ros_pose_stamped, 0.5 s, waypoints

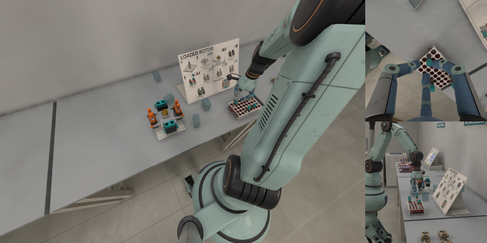R 313 -290 140, 0 2 -100, 28 -96 -2, 27, tips 0 -22 146, 19 11 146, -19 11 147. Base. Camera 32 182 665, 45 -21 -87, -42 -91 0
pose: {position: {x: 0.3133, y: -0.2903, z: 0.1399}, orientation: {x: -0.990, y: -0.140, z: -0.001, w: 0.011}}
gripper: {position: 0.0274}
thumb: {thumb_x: 0.0000, thumb_y: -0.0215, thumb_z: 0.1460}
index: {index_x: 0.0186, index_y: 0.0109, index_z: 0.1464}
middle: {middle_x: -0.0190, middle_y: 0.0112, middle_z: 0.1468}
base: {forward: 0.0000, left: 0.0000, turn_left: 0.000}

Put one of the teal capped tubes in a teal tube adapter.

pose: {position: {x: 0.3115, y: -0.3000, z: 0.1249}, orientation: {x: -0.990, y: -0.138, z: 0.000, w: 0.006}}
gripper: {position: 0.0275}
thumb: {thumb_x: 0.0000, thumb_y: -0.0216, thumb_z: 0.1460}
index: {index_x: 0.0188, index_y: 0.0111, index_z: 0.1465}
middle: {middle_x: -0.0188, middle_y: 0.0112, middle_z: 0.1468}
base: {forward: -0.0001, left: 0.0000, turn_left: 0.000}
